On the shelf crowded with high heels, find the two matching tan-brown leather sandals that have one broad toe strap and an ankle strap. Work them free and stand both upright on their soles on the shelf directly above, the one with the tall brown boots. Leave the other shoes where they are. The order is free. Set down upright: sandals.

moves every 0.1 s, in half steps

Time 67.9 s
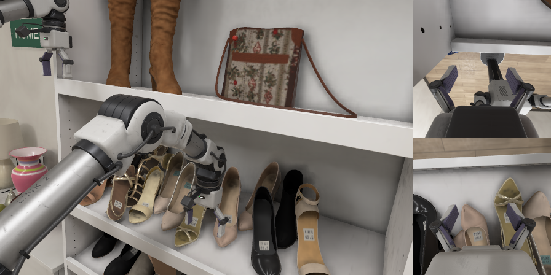C514 R506618432500600500414500552096e468530370 L385520472500600500586500448096e348502411

R499498496 L499500496500500500490
L498520488502502499500
L500552477506506500500
R497498497 L498576465510510498492
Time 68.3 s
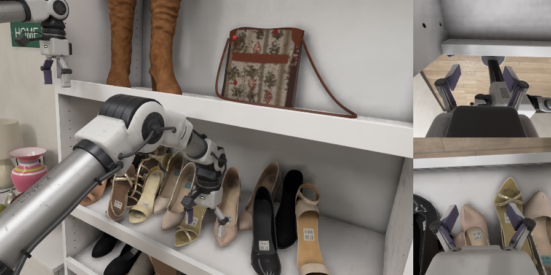C514 R506618432500600500414500552096e468530370 L385528470500600502584501446083e346498406

L497588463511508496500
L497596469512506493495
L501602480514504493500
L508604493516502490500
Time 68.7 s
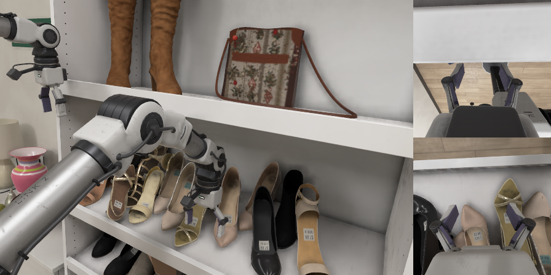C514 R506617432500600500414500552096e468530370 L385549464504599511582503443073e341492392

R500500500 L515602505517500487500
L519598517520498486500
L525596527524498485500
L528590536526498484500
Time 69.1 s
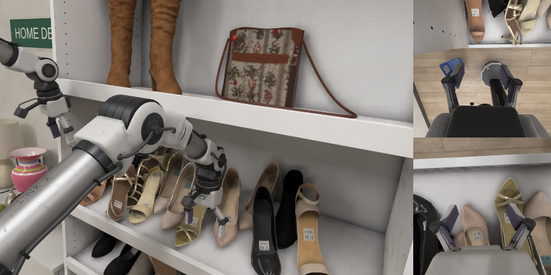C514 R506618432500600500414500552096e468530370 L390570469513596525583503444073e343492390

L534586545529498481500
L536584551531498480500
L536584553531498480500
L533582554533496479500
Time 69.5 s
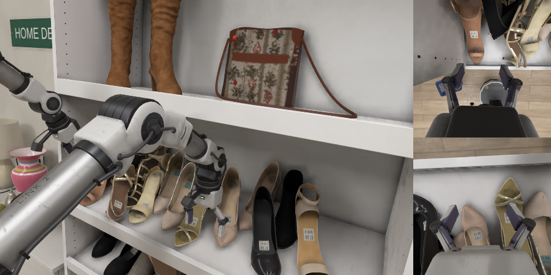C514 R506618432500600500414500552096e468530370 L398588480525586544584504446073e350496396

L526578552535496479500
L519572551535494481500
L507568549534492483500
L502566546536490482500
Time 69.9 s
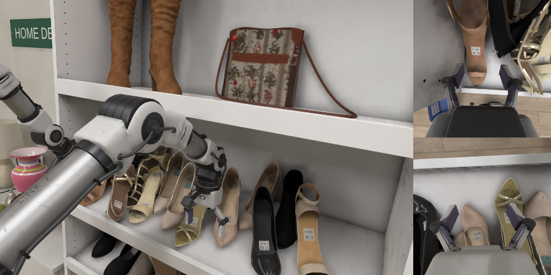C514 R506618432500600500414500552096e468530370 L402603491532569565587505451073e357504408

L494562543537490484500
L493550532529492487500
L494528517517494494500
L497506503508498497500
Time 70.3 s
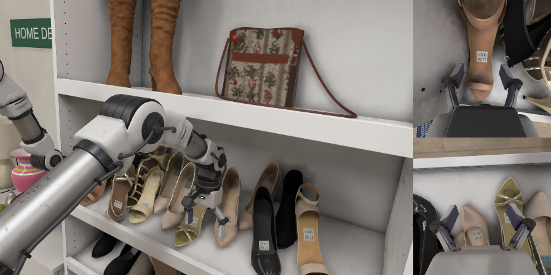C514 R506618432500600500414500552096e468530370 L401612497533555576590506457073e363514418

hold
hold
hold
hold
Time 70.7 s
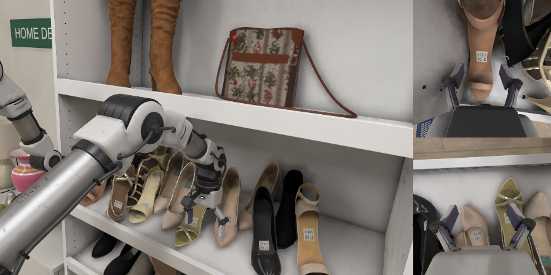C514 R506617432500600500414500552096e468530370 L401611497533555577590506456073e363514418

L506512517500500500503
L514522533500500500497
L516528539
L514526539500500500496
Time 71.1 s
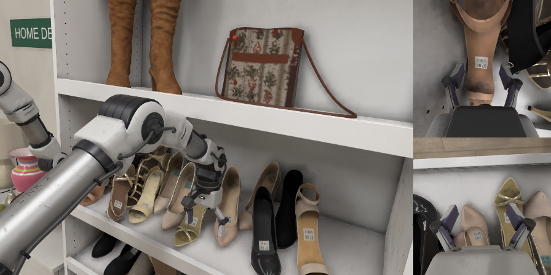C514 R506618432500600500414500552096e468530370 L404616504533555577590506456073e364519423

L514526539500500500506
L515526535
L509518520
hold
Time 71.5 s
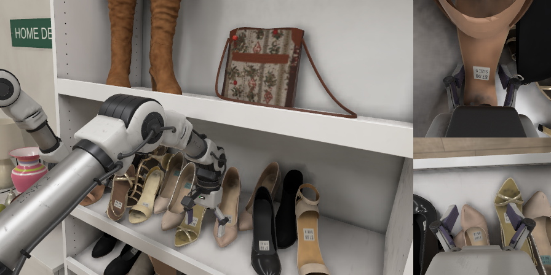C514 R506618432500600500414500552096e468530370 L407621510533555577590506456069e365525429

hold
L498496494502500499460
L499498496502500499460
L499500498500500500460
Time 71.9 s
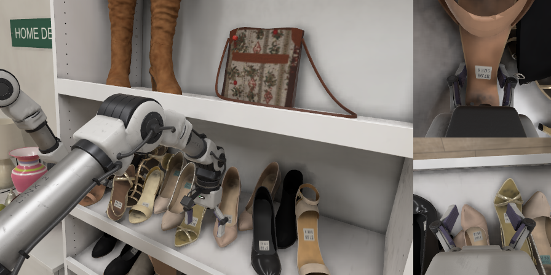C514 R506617432500600500414500552096e468530370 L406620510533554577590507456060e365525429

L500498500500500500490
L500498500500500500490
L500498500500500500490
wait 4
L497490497497490499500
L493482492494482496500
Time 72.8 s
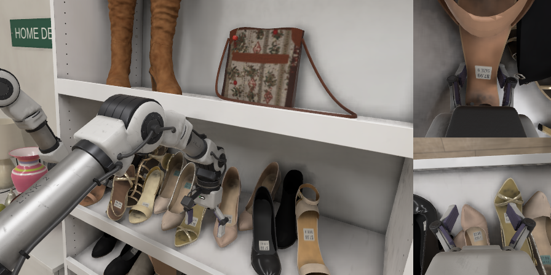C514 R506618432500600500414500552096e468530370 L406620510532555577591506459060e365525428

L490474489494480496500
L488472485495484498500
L485476478494490500500
L480482469494494502500
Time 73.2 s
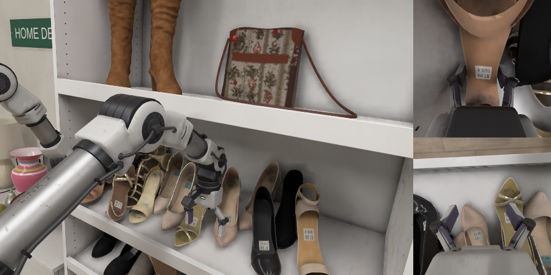C514 R506618432500600500414500552096e468530370 L405616508524558578595503468060e367520423

L474488458495498504500
L470488447496500506500
L464484432498502507500
L460480421498504507500
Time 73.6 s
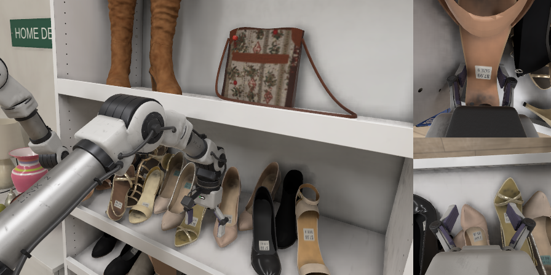C514 R506618432500600500414500552096e468530370 L398613497521562576595505469060e366514415

L456478414
L458478420498502505500
L471486449
hold
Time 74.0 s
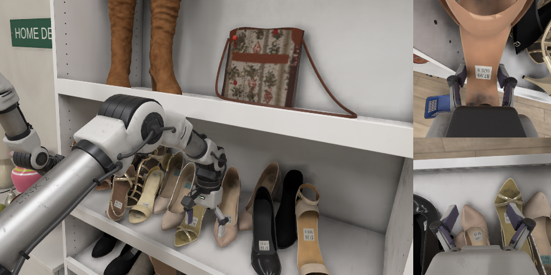C514 R506617431500600500414500552096e468530370 L390609482521563575594508467060e365506404

hold
hold
hold
hold
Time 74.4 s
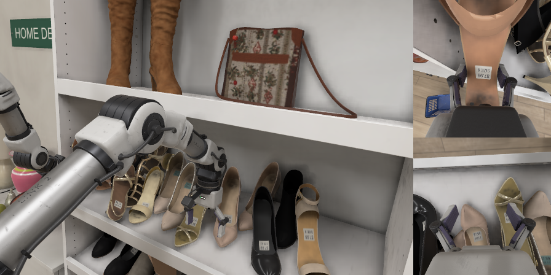C514 R506618432500600500414500552096e468530370 L391610483520564574594508467060e365506404

hold
L497494492
L497494492
hold
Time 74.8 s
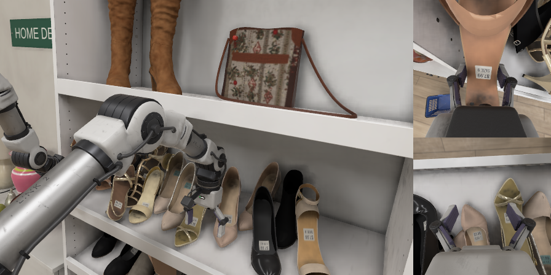C514 R506618432500600500414500552096e468530370 L390609482520563575594508467060e365506403

hold
hold
R474496458 L509482490503516497500
R450494421 L522466485507532495500
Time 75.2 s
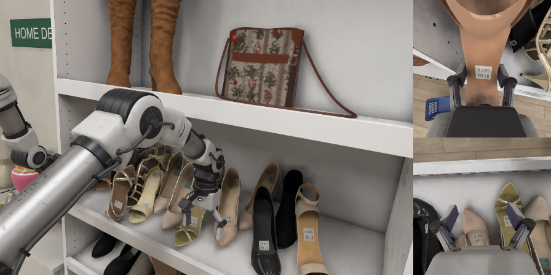C514 R503618427500600500414500552096e467527368 L392607481526562574592508461060e364505403

R438490399 L528458477509538495500
R438488401500502500500 L528460473507540495500
R443488421498508507500 L531462474507540495500
R450486446498514513497 L532466476506540493500
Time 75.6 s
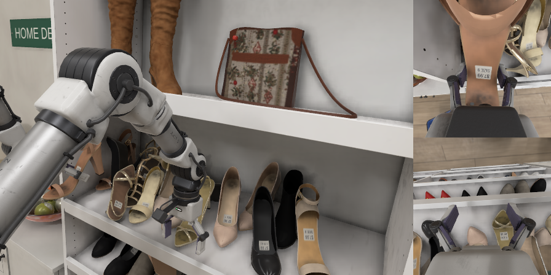C514 R491616409498600501416498555096e461512357 L398599476547558567578509438060e357501402

R457484471496520518500 L534468477506540493500
R460482489496526523500 L531468474504540494500
R461480499497530527500 L529466470507540495500
R460476500497532527496 L528466466507540495500
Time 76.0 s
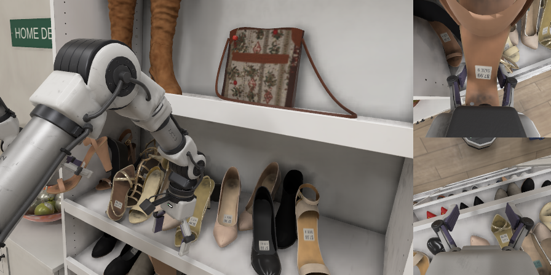C514 R484613407485599500427488568093e460509354 L405594472564554555561509421060e349498403

R460474502497530527500 L529468464505540496500
R461474504498530529500 L529470462505540496500
R462474506498530529497 L528476460505540496500
R463474505497530527495 L528482460504540499500
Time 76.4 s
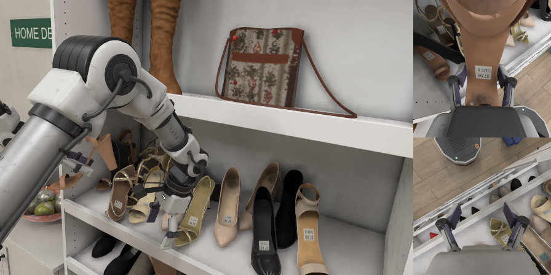C514 R475607408465594504449477583084e461508352 L412588463579551535534512407060e345497403

R463476503497530527500 L525486459503540503500
R463476503498530529500 L522490456503540503500
R463472505498528529500 L521494454502540506500
R466470506497528527496 L520500456501540508500
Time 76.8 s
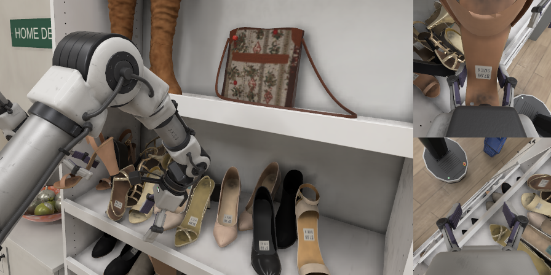C514 R467602409450586511473472592082e462507350 L417587455583554513506515401060e345497403

R466470506495530527500 L519504459502538510500
R467470508496530529500 L515508460502538512500
R467470510496528529500 L513510461503536514500
R470470511498528529497 L513512461501536515500
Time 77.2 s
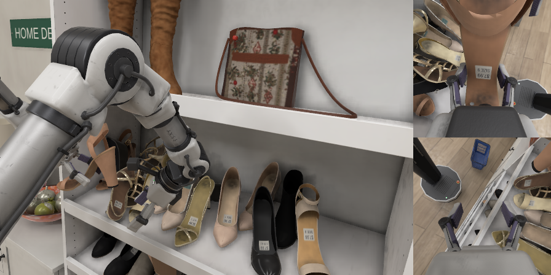C514 R461596412438576520498473596078e463506347 L421589447579561493479517404060e349498403

R469470509497528527500 L511512460501536515500
R469470509495528527500 L507510461499538515500
R468468512496528529500 L505508462499536515500
R470468511496528529500 L504508469499532515500
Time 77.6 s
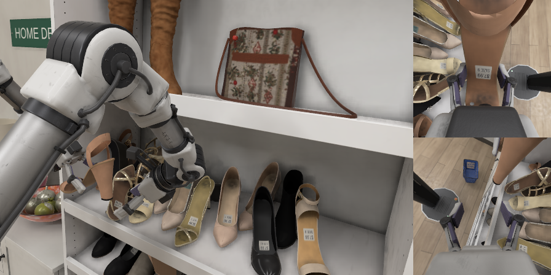C514 R455590414429564531522478595077e462505345 L423592439567570474453513413060e356501401

R473466512496528529500 L501506480500522511500
R475466513494528530500
R477466513493526528500
R476466511495526527500
